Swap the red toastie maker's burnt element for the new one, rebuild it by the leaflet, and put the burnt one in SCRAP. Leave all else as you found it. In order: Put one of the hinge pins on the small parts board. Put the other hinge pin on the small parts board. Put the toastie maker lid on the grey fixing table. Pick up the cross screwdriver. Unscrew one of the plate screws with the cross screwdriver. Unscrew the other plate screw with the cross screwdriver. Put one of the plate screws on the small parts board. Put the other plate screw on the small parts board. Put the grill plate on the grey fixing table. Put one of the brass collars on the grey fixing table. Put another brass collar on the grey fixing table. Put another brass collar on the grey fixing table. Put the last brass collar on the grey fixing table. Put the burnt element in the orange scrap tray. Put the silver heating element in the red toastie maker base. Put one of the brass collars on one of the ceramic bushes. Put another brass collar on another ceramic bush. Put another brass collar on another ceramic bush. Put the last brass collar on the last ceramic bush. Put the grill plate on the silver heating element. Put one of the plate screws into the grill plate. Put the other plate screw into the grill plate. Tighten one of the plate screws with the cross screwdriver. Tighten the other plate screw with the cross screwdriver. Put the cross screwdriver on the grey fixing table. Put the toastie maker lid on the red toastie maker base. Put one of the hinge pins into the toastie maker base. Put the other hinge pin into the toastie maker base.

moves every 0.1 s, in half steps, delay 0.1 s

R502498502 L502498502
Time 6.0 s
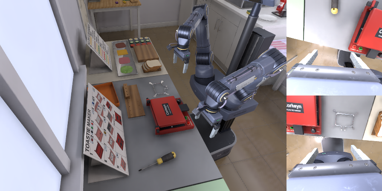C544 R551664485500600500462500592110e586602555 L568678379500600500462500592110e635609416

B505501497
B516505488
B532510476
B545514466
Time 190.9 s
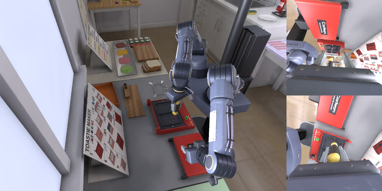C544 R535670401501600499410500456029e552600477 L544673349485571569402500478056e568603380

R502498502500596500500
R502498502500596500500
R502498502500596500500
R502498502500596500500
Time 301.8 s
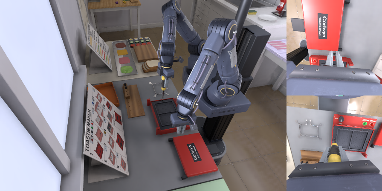C544 R524672451500600500549500413030e533590525 L540690378501600500402501479008e574577424

R501508504500438500500
R501502504500452500500
R501496504500480500500
R502496500502502500500
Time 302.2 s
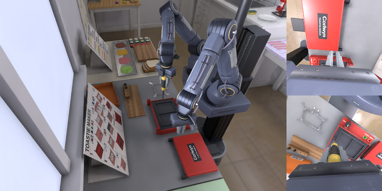C544 R523672451500600500577500437030e530592526 L540690378501600500402501479008e574577424

R502496500502508500500
R502496502500506500500
R499494504
R501494504
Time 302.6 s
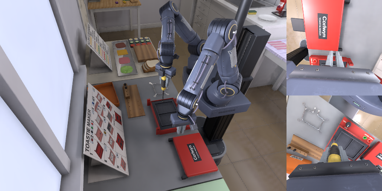C544 R523671451501600501575500433030e531592526 L540690378501600500402501479008e574577424

R502494502
hold
hold
hold
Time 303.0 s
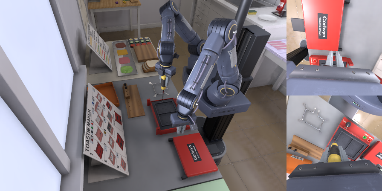C544 R523671452501600501575500433030e531591526 L540690378501600500402501479008e574577424

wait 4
R502498498502520500500
R502498498502556500500
R502498502500584500500
R502498502500594502500
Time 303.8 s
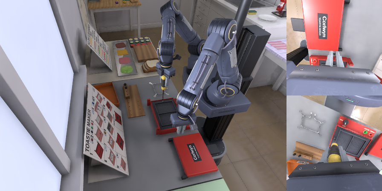C544 R523671451501600501548501412030e533590525 L540690378501600500402501479008e574577424

R502498502500596502500
R502498500500598500500
R502498500500596500500
R500498502500594500500
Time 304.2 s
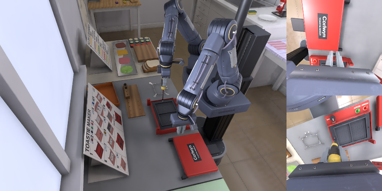C544 R523671452501600501482501402030e538586523 L540690378501600500402501479008e574577424

R500498502500596500500
R502498502500594500500
R502498502500594500500
R502498502500598500500
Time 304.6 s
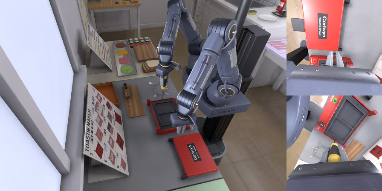C544 R524670452502600500424501435030e543583522 L540690378501600500402501479008e574577424

R502498502500596500500
R502498500500596500500
R502498502500594500500
R502498502500598500500
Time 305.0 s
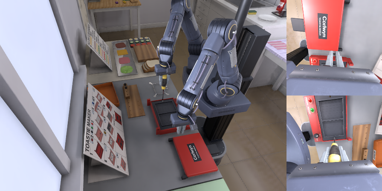C544 R524670451501600499400501496030e547580520 L540690378501600500402501479008e574577424

R502498502500598500500
R502498502500598500500
R502498502500598500500
R502498502500596500500
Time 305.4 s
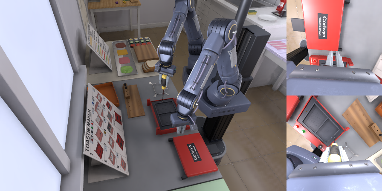C544 R524670451500600498421501561030e552578517 L540690378501600500402501479008e574577424

R502498502500596500500
R502498500500596500500
R502498500500596500500
R500498502500598500500
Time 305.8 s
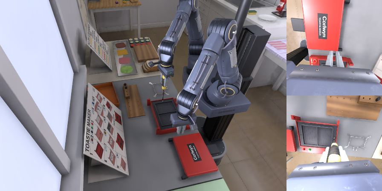C544 R524670451499600499477501597030e557577514 L540690378501600500402501479008e574577424

R500498502500596500500
R502498502500596500500
R504498503500594500500
R504500503500598500500
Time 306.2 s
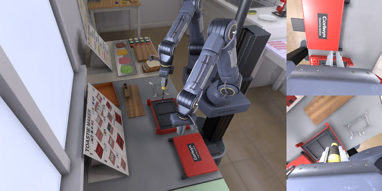C544 R523670451499600500544501590030e562576510 L540690378501600500402501479008e574577424

R502500502500574500500
R500498502500538500500
hold
hold
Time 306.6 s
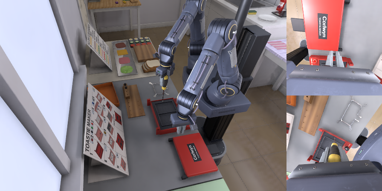C544 R523670451499600500571501570030e564576508 L540690378501600500402501479008e574577424

R502498502500500500500
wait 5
R504498503
hold
hold
hold
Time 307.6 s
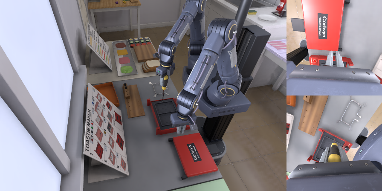C544 R523670451499600500571500570030e564576508 L540690378501600500402501479008e574577424

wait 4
R502498500
hold
R500498500
hold
hold
hold
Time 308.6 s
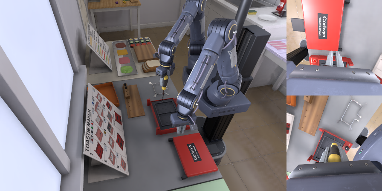C544 R523670451499600500571500570030e564576508 L540690378501600500402501479008e574577424

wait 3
R502500502
R502502502
R502504502
R502504502
R502504502
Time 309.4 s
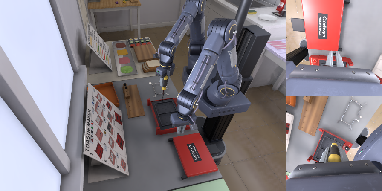C544 R523671451499600500571500570030e564576508 L540690378501600500402501479008e574577424

R502504502
R502504502
hold
hold
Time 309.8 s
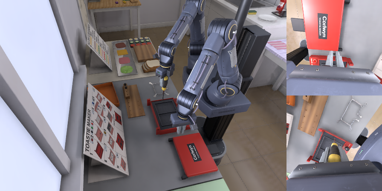C544 R523672451499600500571500570030e564576508 L540690378501600500402501479008e574577424

hold
hold
R502502502
R502504502
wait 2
R502506502
R504506501500488502500
R504506501500464502500
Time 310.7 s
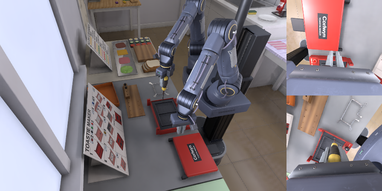C544 R523672451499600500571500570030e564576508 L540690378501600500402501479008e574577424

R502506500500446500500
R500506502500440498500
R501506506498438500500
R501506504498438500500
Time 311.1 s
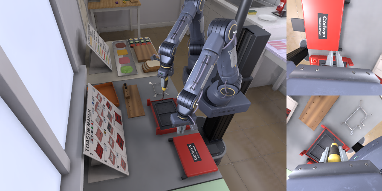C544 R524672450499600500541500591030e561577510 L540690378501600500402501479008e574577424

R502506502500438500500
R502506500502438500500
R502506502500438500500
R502506502500438500500
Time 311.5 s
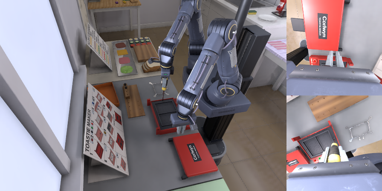C544 R524672451499600499499501600030e558577512 L540690378501600500402501479008e574577424

R502506502500438500500
R502506502500438500500
R502506502500438500500
R501506504500438500500
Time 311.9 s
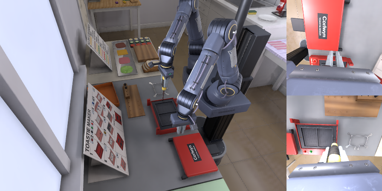C544 R524672451499600499457501590030e555578514 L540690378501600500402501479008e574577424

R501506504500438500500
R501506504500438500500
R501506504500438500500
R501506504500438500500
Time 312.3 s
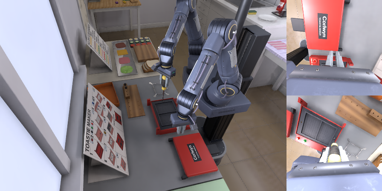C544 R524672451500600498423501564030e551579517 L540690378501600500402501479008e574577424

R501506504500438500500
R502506500502438500500
R502506500502436500500
R501506504500438500500
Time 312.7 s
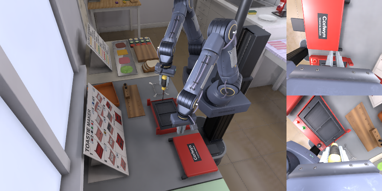C544 R524672451501600499403501525030e548580518 L540690378501600500402501479008e574577424

R501506506498438500500
R502506502500438500500
R504506501502438502500
R503506505500438502500
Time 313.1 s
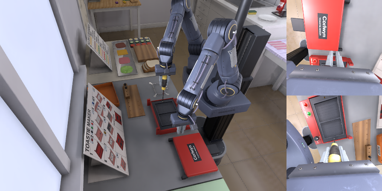C544 R524672451501600499402501482030e545582520 L540690378501600500402501479008e574577424

R502506502500438500500
R499506504500438498500
R501506504500438500500
R504506503500438500500
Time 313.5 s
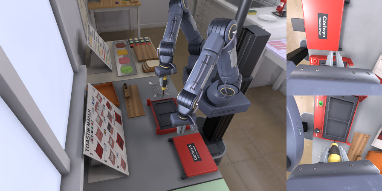C544 R524672451502600499418501442030e542583521 L540690378501600500402501479008e574577424

R501506504500438500500
R501506504500438500500
R503506505500438500500
R501506504500438500500
